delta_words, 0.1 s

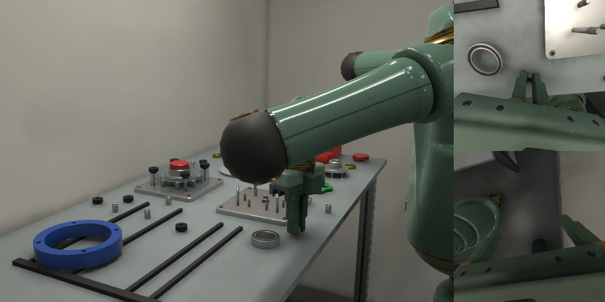R 648 256 1422, 0 100 0, 46 0 89, 110. L 135 356 851, 0 100 0, 73 0 68, 12. Base. Camera 1195, 0 24 97, 100 0 0

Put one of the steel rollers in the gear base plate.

R right 0 L right 1 up 6 close 12 B500500500
